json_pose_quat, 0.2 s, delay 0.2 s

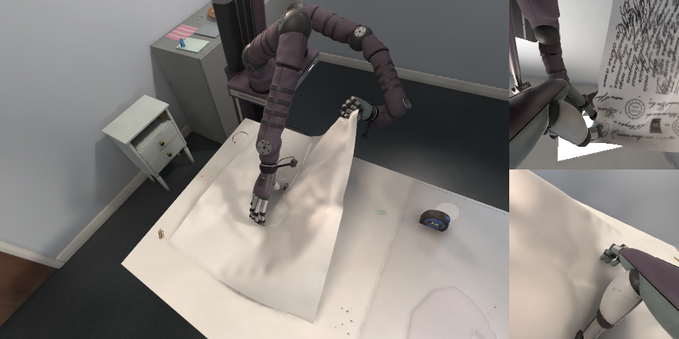R 406 -653 895, 27 -3 -96, 1 -100 3, 114, tips 15 -48 119, 21 134 124, 5 134 123, -12 134 119, -31 134 100. L 523 -324 1117, 8 -83 55, 98 -2 -17, 0, tips 14 -34 140, 16 -43 141, 7 -38 65, -9 -36 58, -23 -35 52. Camera 664 -994 1754, -40 42 -81, 83 54 -13
{"right": {"position": [0.406, -0.653, 0.895], "rotation": [0.017, 0.990, 0.006, 0.137], "gripper": 0.114, "thumb": [0.015, -0.048, 0.119], "index": [0.021, 0.134, 0.124], "middle": [0.005, 0.134, 0.123], "ring": [-0.012, 0.134, 0.119], "little": [-0.031, 0.134, 0.100]}, "left": {"position": [0.523, -0.324, 1.117], "rotation": [0.587, 0.280, 0.384, -0.656], "gripper": 0.000, "thumb": [0.014, -0.034, 0.140], "index": [0.016, -0.043, 0.141], "middle": [0.007, -0.038, 0.065], "ring": [-0.009, -0.036, 0.058], "little": [-0.023, -0.035, 0.052]}}

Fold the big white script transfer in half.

{"right": {"position": [0.417, -0.649, 0.892], "rotation": [0.014, 0.990, 0.006, 0.139], "thumb": [0.015, -0.048, 0.120], "index": [0.022, 0.133, 0.124], "middle": [0.005, 0.131, 0.125], "little": [-0.031, 0.133, 0.100]}, "left": {"position": [0.517, -0.323, 1.123], "rotation": [0.595, 0.296, 0.371, -0.649], "thumb": [0.015, -0.044, 0.137], "index": [0.017, -0.033, 0.137], "little": [-0.023, -0.035, 0.053]}}
